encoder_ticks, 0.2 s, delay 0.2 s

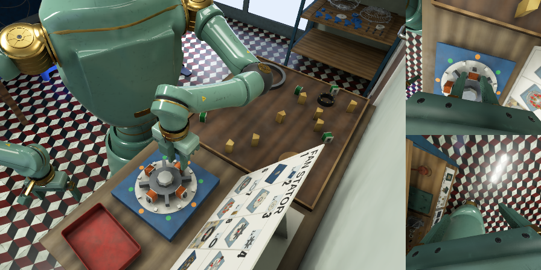R joints 75 83 -122 133 -158 63 -98, 247 -350 664, 0 0 -100, -50 -87 0, 110. L joints 87 11 -72 99 128 -136 -109, 461 -1 894, 0 0 -100, 90 43 0, 32. Torso joints 226. Base. Camera 863 -155 1491, -57 33 -75, 48 88 1
2906,2989,663,3560,252,2767,927,110,3040,2168,1228,3174,3501,497,804,32,226,0,0,2048

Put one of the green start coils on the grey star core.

2906,2989,663,3560,252,2767,927,110,3071,2167,1226,3169,3533,496,810,32,226,0,0,2048
